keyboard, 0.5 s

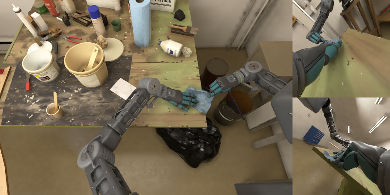R 287 763 396, -64 73 -24, -68 -68 -27, 0, tips 14 39 125, 17 50 125, 6 45 63, -10 43 56. L 122 817 376, 15 98 10, -98 14 11, 31, tips 56 -104 74, 25 -144 96, 6 -155 99, -18 -145 97. Base. Camera 1587, -3 89 46, 100 4 0

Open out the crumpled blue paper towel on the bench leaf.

R> d9 r3 w5 L> x15 index 1 0 0
